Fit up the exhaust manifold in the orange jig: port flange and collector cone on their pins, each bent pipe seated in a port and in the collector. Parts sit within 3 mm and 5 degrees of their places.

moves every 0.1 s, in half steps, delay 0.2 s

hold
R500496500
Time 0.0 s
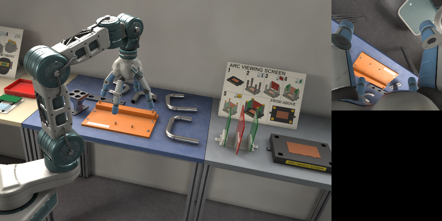C530 R476629493500600500405500532160t500407658i593500658m500593658r407500658e426584445

R500486500e500486500
R500478500e500476500
R500482500
hold
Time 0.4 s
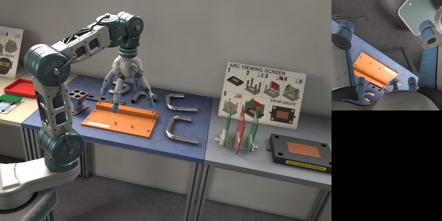C530 R476627493500600500405500532160t500407658i593500658m500593658r407500658e426583445

hold
hold
hold
B502500497
B511500485
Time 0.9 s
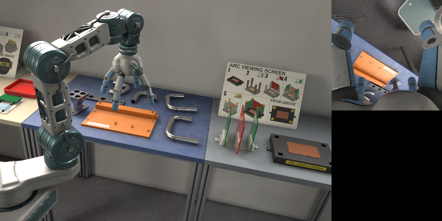C530 R476626493500600500405500532160t500407658i593500658m500593658r407500658e426581445

B523499468
R503504503 B534499453
R504502500 B542498443
B547497436
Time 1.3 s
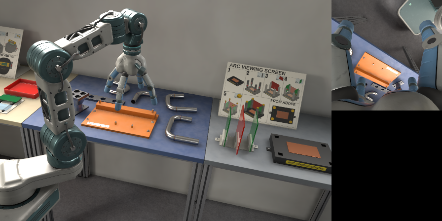C530 R481626493500600500407500536160t500407658i593500658m500593658r407500658e429581448

B548497434
B546497440
B540498448
B530499461
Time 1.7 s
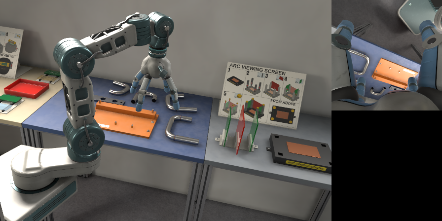C530 R503626492500600500415500553160t500407658i593500658m500593658r407500658e443581458

B518499477
R496498500 B508500494
B507500511
B514500527
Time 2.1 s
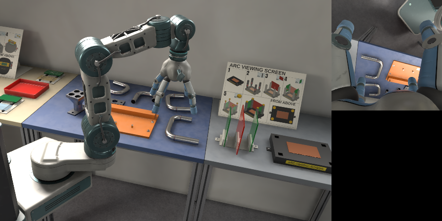C530 R518626490500600500423500564160t500407658i593500658m500593658r407500658e453581463

R502502505 B522501542
B529501555
R497500503 B534502563
B537502567
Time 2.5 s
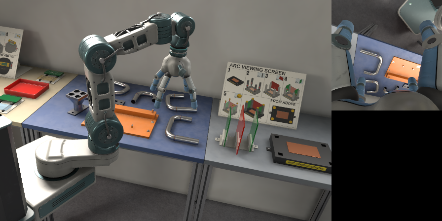C530 R518626502500600500419500558160t500407658i593500658m500593658r407500658e456581471

B538502568
B537502565
B533502559
B526501548
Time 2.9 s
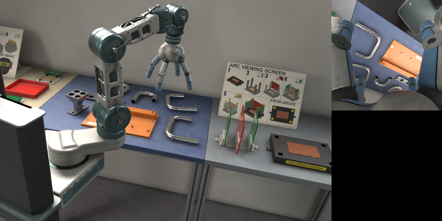C530 R513626537500600500409500541160t500407658i593500658m500593658r407500658e459581494

B519501533
R500498496 B510500517
hold
R502498495
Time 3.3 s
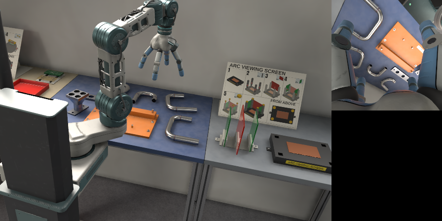C530 R505626562500600500404500526160t500407658i593500658m500593658r407500658e458581511

hold
hold
hold
hold
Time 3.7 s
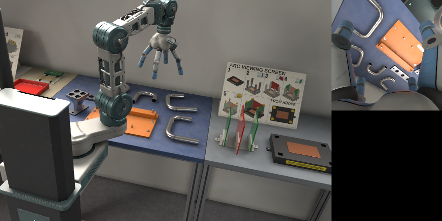C530 R505626563500600500403500525160t500407658i593500658m500593658r407500658e458581512

hold
hold
R491506508500502500500t500512500i488500500m500488500r512500500
R478518519500506500500
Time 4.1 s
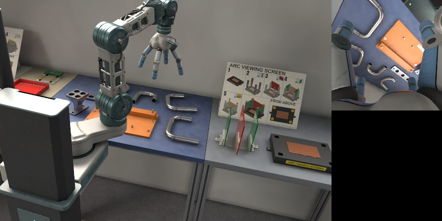C530 R505626563500600500403500526160t500407658i593500658m500593658r407500658e458581512

R455536537500512500500t500511500i489500500m500489500r511500500
R437552552500516500500t500510499i490500499m500490499r510500499
R423562562500520500500t500511500i489500500m500490500r510500500
R418568567500522500500t500511500i489500500m500489500r511500500
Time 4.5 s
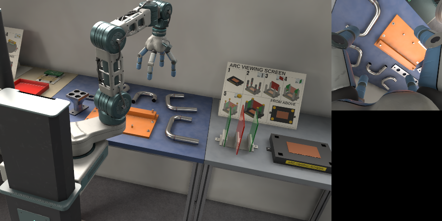C530 R499631568500600500405500532142t500420658i581500658m500581658r419500658e456581512

R416568567500522500500t500512500i489500500m500489500r511500500
R414568568502520499500t500511500i489500500m500489500r511500500
R414568568502522499500t500510500i489500500m500489500r511500500
R417568569501522502500t500505500i496500500m500496500r504500500
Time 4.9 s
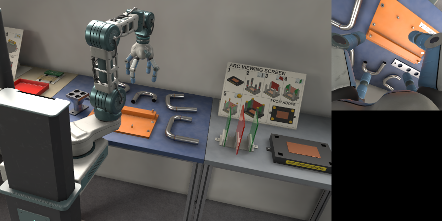C530 R481646582500600499411500547114t500435658i568500658m500568658r432500658e451581516

R415568570501522502500t500503500i496500500m500496500r504500500
R413568566503522501500t500502500i497500500m500497500r503500500
R411568565503522501500t500507499i489500499m500489499r511500499
R412570567503522501500t500502500i497500500m500497500r503500500
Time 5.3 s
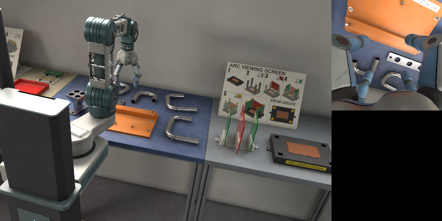C530 R463661596500600499420501560100t500442658i561500658m500561658r439500658e447581527

R413570566503522501500t500498500i501500500
R416570563503522501500m500503500r497500500
R416570563503522501500i502500500
R417572565501522502500
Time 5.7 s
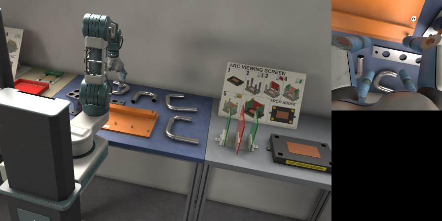C530 R444676610500600499431501573094t500443658i557500658m500556658r444500658e441581542

R422566561501518502500
R434554553503516501500
R456536539503512501500
R475520526503508501500
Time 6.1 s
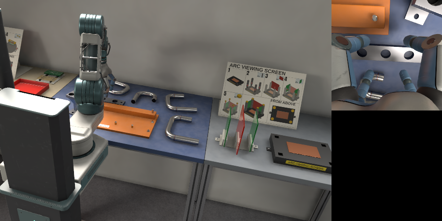C530 R427690622500600499443501582097t500442657i558500658m500558658r442500658e432586560

R490508513
R497502503
hold
hold
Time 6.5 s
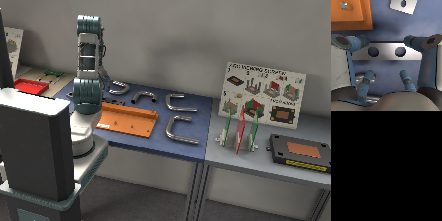C530 R422694627500600500447500585097t500442657i558500658m500558658r442500658e428589566

R500508500
R500518500
R500526500
R500532500
R500534500
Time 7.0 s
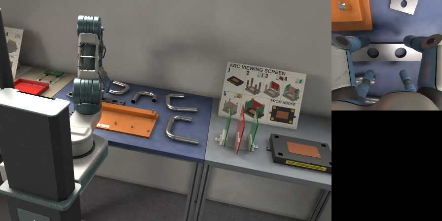C530 R422696626500600500447500585097t500442657i558500658m500558658r442500658e428590567

R500532500
R500518500
R500506500
hold
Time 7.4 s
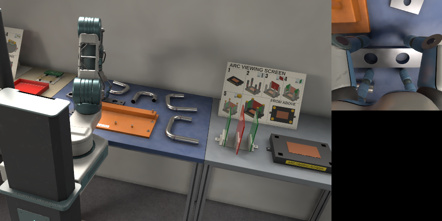C530 R422703627500600500447500585097t500442657i558500658m500558658r442500658e428592571

hold
Rt500505500i495500500m500495500r505500500
hold
Rt500505500i495500500m500495500r505500500
Rt500505500i495500500m500495500r505500500
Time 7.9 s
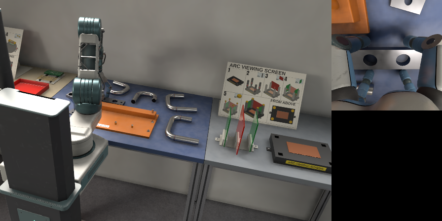C530 R422704627500600500447500585093t500444658i556500658m500556658r444500658e428592571

Rt500505500i495500500m500495500r505500500
Rt500505500i495500500m500495500r505500500
Rt500505500i495500500m500495500r505500500
Rt500505500i494500500m500495500r505500500
Rt500505500i494500500m500495500r505500500
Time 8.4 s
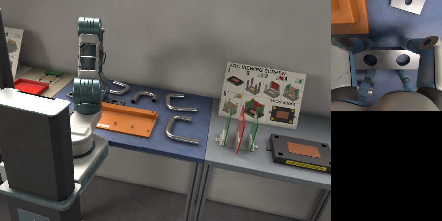C530 R422703627500600500447500585080t500451658i550500658m500549658r450500658e428592571

Rt500499500i500500499m500499500r501500500
Rt500510497i484500496m500484496r516500496
Rt500521493i468500489m500468489r531500489
Rt500529489i457500481m500458481r542500482
Rt500527490i458500482m500459482r540500483
R500494500499500498500i459500482
R502486499t500526491
R502470499
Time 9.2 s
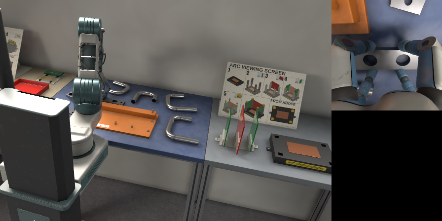C530 R422704626500600500447500585069t500456656i544500657m500544657r456500657e428592571

R502450499
R500438500
R497430499
R498440501
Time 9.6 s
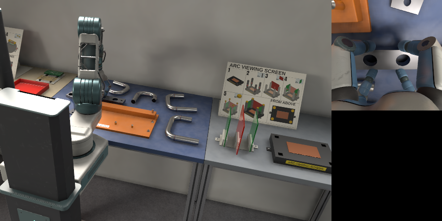C530 R422700626500600500447500585069t500456656i544500657m500544657r456500657e428591569

R500458500
R500476500
hold
hold
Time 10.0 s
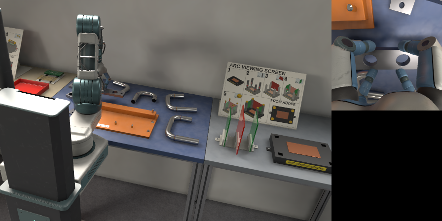C530 R422689626500600500447500585069t500456656i544500657m500544657r456500657e428588564

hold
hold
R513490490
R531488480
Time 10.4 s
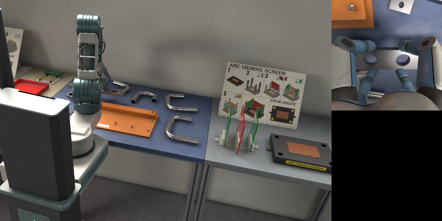C530 R422689627500600500447500585069t500456656i544500657m500544657r456500657e428588564

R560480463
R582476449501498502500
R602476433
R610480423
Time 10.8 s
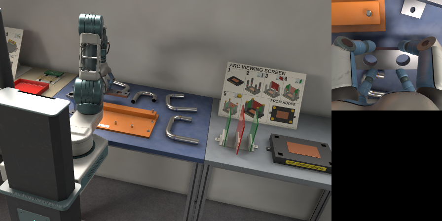C530 R430687622500600500447500585069t500456656i544500657m500544657r456500657e431586560

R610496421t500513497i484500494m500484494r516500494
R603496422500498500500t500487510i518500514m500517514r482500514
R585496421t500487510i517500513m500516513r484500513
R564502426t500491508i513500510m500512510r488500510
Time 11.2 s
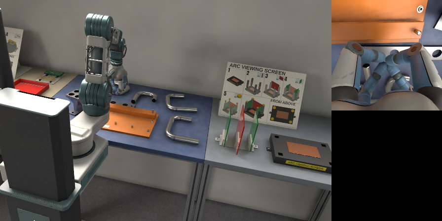C530 R453684606499600501446499584007t500485648i510500645m500510646r490500646e442582546

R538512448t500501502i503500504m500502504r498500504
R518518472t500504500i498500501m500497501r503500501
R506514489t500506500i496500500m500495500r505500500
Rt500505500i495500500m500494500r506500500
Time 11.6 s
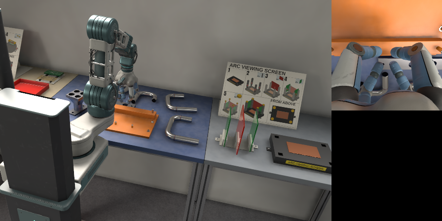C530 R465685593499600502445498584031t500474658i524500657m500523658r477500658e448581535

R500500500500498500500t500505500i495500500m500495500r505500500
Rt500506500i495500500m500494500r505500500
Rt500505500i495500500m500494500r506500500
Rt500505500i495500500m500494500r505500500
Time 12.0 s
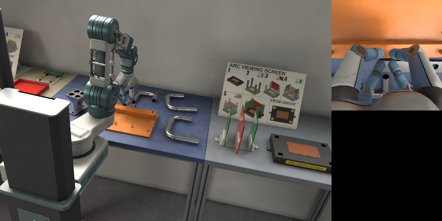C530 R466686593499600501445498583018t500480658i519500657m500517658r483500658e448581535

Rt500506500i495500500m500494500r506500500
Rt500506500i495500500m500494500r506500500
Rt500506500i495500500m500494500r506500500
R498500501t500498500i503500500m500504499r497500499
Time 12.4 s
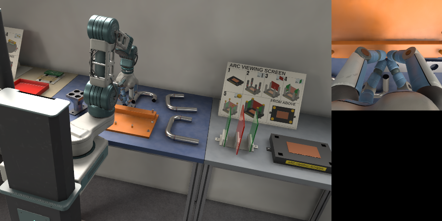C530 R466686593499600501445498583006t500487658i513500658m500511658r488500658e448581535

R493500514t500484499i515500499m500517498r484500498
R488500533t500475499i527500499m500525498r470500499
R473502562499502498500t500468499i533500499m500532499r466500499
R456508585t500476499m500526499
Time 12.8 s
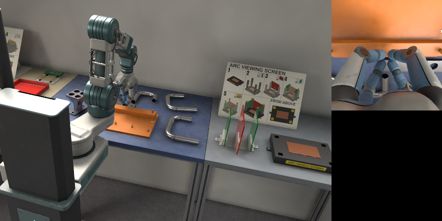C530 R465686595499600501445498583021t500479658i520500658m500519658r481500658e448581536

R439514599500502500500
R431520600500502500500t500495500
R426524589500502500500i502500500m500503500
R426524574
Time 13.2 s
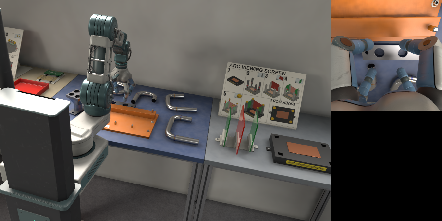C530 R455688613500600500446500584078t500451657i548500657m500548657r452500658e445584550

R441518550
R461512530
R481506513
R493500505
